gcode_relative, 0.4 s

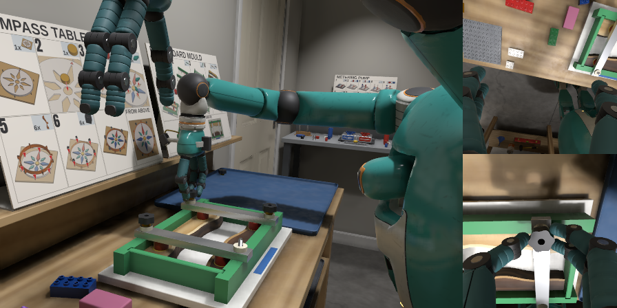R 551 -103 962, 0 0 -100, -14 -99 0, 24, tips 0 -21 145, 12 20 146, -12 20 147. L 470 337 1199, 0 0 -100, 0 -100 0, 126, tips 0 75 145, 12 -74 147, -12 -74 147. Base. Camera 298 702 1218, 19 -96 -19, -98 -20 5

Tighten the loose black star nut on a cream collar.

T1 G91 G1 X-0.3 Y-0.3 Z-0.3 A0.0 B0.0 C0.0 S36.7
T1 M100 (thumb) 0.0 -5.3 0.1
T1 M100 (index) 0.0 7.4 0.2
T1 M100 (middle) 0.0 9.1 -0.6
